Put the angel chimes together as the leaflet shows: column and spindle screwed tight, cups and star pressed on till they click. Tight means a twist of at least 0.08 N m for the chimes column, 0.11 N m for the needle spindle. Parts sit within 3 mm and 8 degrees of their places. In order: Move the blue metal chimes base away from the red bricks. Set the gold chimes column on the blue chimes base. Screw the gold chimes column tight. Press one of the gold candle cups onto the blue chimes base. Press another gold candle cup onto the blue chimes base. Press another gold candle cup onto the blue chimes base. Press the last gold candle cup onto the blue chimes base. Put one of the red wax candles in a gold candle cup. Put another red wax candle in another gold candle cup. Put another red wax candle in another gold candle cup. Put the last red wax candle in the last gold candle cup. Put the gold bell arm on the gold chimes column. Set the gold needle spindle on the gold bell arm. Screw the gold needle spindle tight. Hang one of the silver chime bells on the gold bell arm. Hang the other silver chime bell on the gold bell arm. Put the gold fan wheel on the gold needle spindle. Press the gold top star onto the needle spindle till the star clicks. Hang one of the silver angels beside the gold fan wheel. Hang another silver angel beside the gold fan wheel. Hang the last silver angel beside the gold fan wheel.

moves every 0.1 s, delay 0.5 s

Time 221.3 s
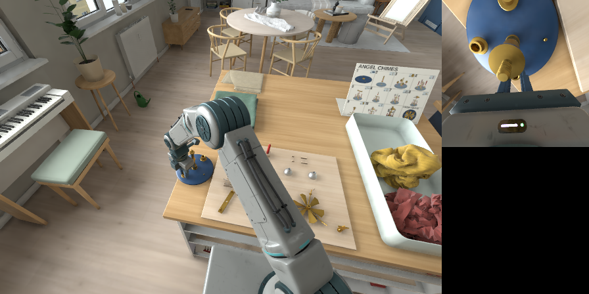C548 R455691379500600500576500435019e497571331 E510548

hold
R501507500e495503499
R501503500e496501498
R501501500e498500499
R501499500
R501498500
hold
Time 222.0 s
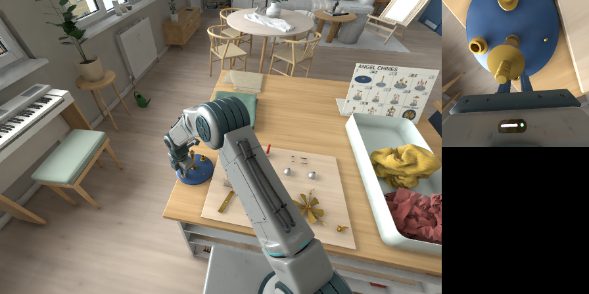C548 R454691379500600500576501435019e497572332 E510548

hold
R500500500
hold
hold
hold
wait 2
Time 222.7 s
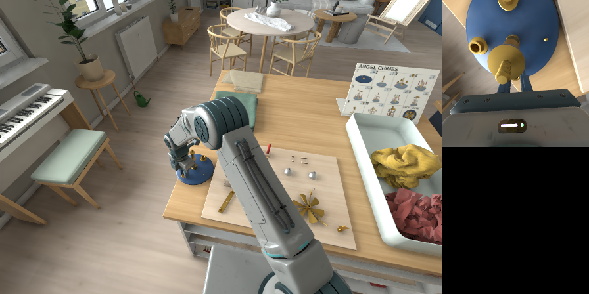C548 R455691379500600500576500435019e497571330 E510548

hold
hold
R500500500500500500516
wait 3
R500498500
R501492500
R501484500
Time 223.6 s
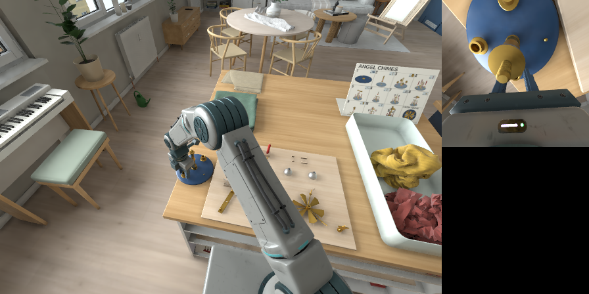C548 R455691379500600500576500435035e496571330 E510548

R503474499
R507469496500502499500
R518474490500506499500
R530485483500509500500
R541496478500512500500
R547502475499515500500
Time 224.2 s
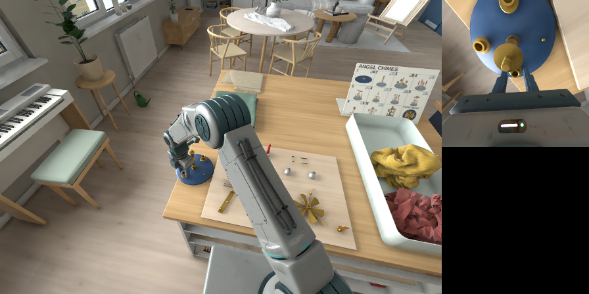C548 R455687379500600500576500435035e497569329 E510548

R549505473499516500500
R550505473500516500500
R550505473500516500500e515483489
R551505475500516499500
R551506476499516499500
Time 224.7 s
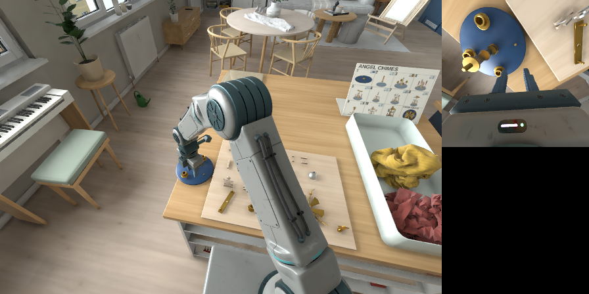C548 R469678371500600501566500425035e504556323 E510548

R551506476499516500500
R551505474500516500500
R549504472500515500500
R545504472500514500500
R541504474500512500500
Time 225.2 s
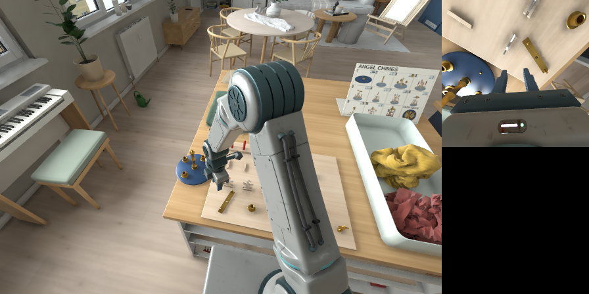C548 R495681358500600501542500409035e513547318 E510548

R531503479500509499500
R520502486499506499500
R509501494
hold
R500500500500500500500
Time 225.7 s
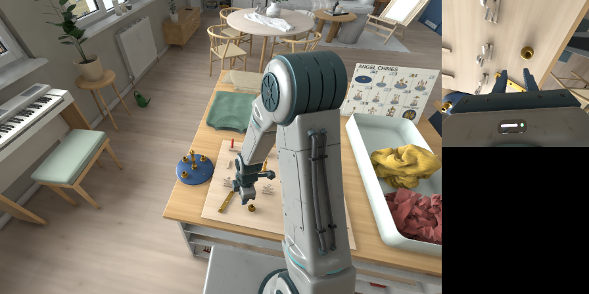C548 R520684344500600501515501401035e526542316 E510548

hold
hold
hold
hold
hold
hold
